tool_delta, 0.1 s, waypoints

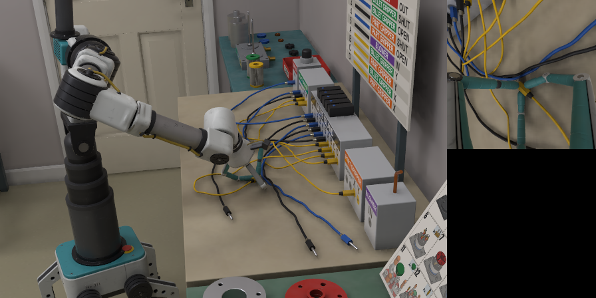R 47 887 1551, 34 83 44, -50 56 -66, 13, tips 0 -12 166, 12 6 166, -12 6 166. Base. Camera 877, -3 45 89, 100 6 0

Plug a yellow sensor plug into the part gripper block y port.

R499489486500499500487t500506497i490495495m510496495 B500500500
